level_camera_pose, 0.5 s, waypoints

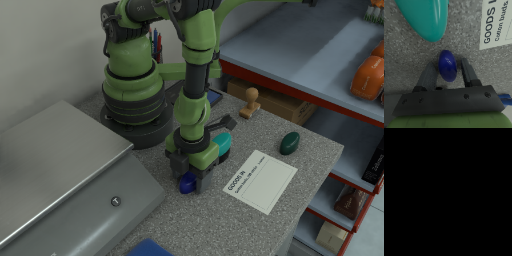R 2 558 479, 0 100 0, 78 0 -63, 53. Camera 578, 0 66 75, 100 0 0
R500640370500600500578500437053

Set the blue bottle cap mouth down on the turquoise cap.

R500640370500600500578500437027
